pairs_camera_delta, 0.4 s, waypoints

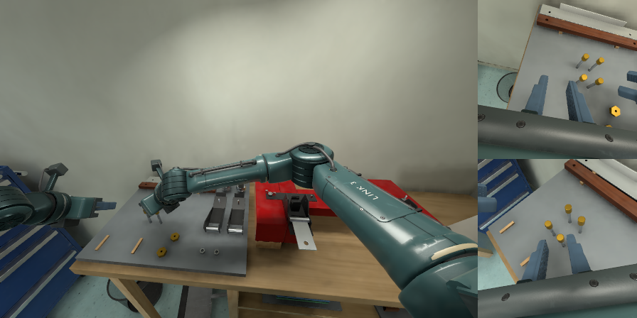R -262 143 509, -58 40 71, 57 -42 71, 28. L -397 138 473, 6 25 97, 100 4 -7, 28. Base. Head -15 31. Camera 525, 0 -86 -52

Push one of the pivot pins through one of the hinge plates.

R: position x=+0 y=+25 z=+17 | L: position x=-1 y=+0 z=+0 rotation rx=+0.0 ry=+0.0 rz=-0.1 | base forward=+0 left=+0 turn_left=+0.0 | head pan=+0.1 tilt=+0.0
